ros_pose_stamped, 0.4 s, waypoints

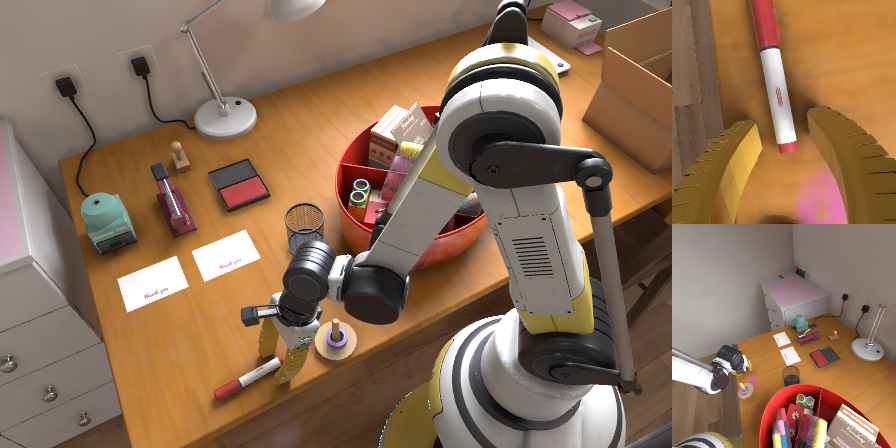R 456 78 758, 23 26 -94, 74 -67 0, 42. Camera 244 378 1617, 18 -59 -78, -96 -29 0
pose: {position: {x: 0.4563, y: 0.0776, z: 0.7582}, orientation: {x: -0.899, y: -0.401, z: -0.162, w: 0.071}}
gripper: {position: 0.0422}

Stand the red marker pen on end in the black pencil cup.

pose: {position: {x: 0.4560, y: 0.0785, z: 0.7562}, orientation: {x: -0.899, y: -0.402, z: -0.159, w: 0.071}}
gripper: {position: 0.0322}
